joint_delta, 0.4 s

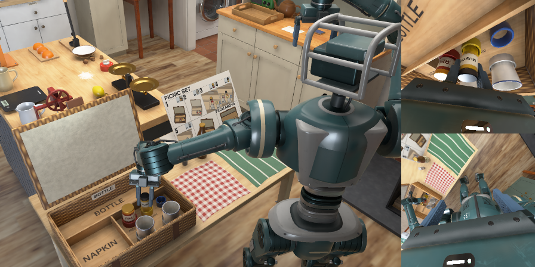R joints 143 7 -81 72 -40 115 -99, 288 15 636, 0 0 -100, 0 -100 0, 110. L joints 97 115 -129 100 73 -82 -15, 95 596 76, -41 5 -91, -12 -99 0, 35. Torso joints 458. Base. Camera -849 415 1102, 80 -2 -60, -2 -100 1

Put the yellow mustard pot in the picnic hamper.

R500497500496500501499500 L471459465472523566514490
